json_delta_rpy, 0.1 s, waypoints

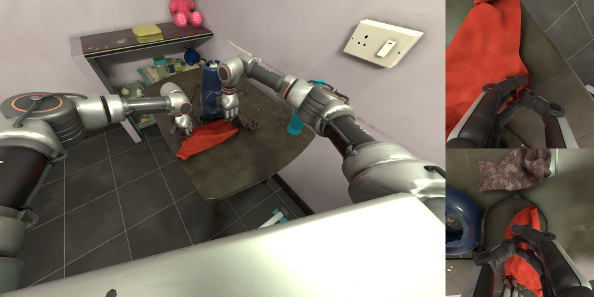R 666 -161 93, 0 0 -100, -96 -27 -1, 0, tips 0 -7 144, 23 -5 144, 0 9 149, -23 -3 144. L 661 63 24, 1 0 -100, 46 89 0, 0, tips 0 6 144, 23 4 144, 0 -10 149, -23 6 144. Base. Head -12 53. Camera 122 -15 596, 58 -13 -80, -21 -98 0

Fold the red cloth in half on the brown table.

{"right": {"position": {"x": -5.8, "y": -7.9, "z": 8.0}, "rotation": {"roll": 0.0, "pitch": 0.0, "yaw": -0.8}, "thumb": {"thumb_x": 0.0, "thumb_y": 10.3, "thumb_z": -5.1}, "index": {"index_x": 0.0, "index_y": 0.3, "index_z": -0.2}, "middle": {"middle_x": 0.0, "middle_y": -12.8, "middle_z": -5.3}, "ring": {"ring_x": 0.0, "ring_y": 0.0, "ring_z": -0.1}}, "left": {"position": {"x": -9.9, "y": -3.0, "z": 24.0}, "rotation": {"roll": 0.0, "pitch": 0.0, "yaw": -7.0}, "thumb": {"thumb_x": 0.0, "thumb_y": -10.1, "thumb_z": -5.1}, "index": {"index_x": 0.0, "index_y": 0.2, "index_z": 0.0}, "middle": {"middle_x": 0.0, "middle_y": 13.2, "middle_z": -5.4}, "ring": {"ring_x": 0.0, "ring_y": -0.4, "ring_z": -0.3}}, "base": {"forward": -0.3, "left": 0.7, "turn_left": 0.0}, "head": {"pan": -0.4, "tilt": 0.0}}
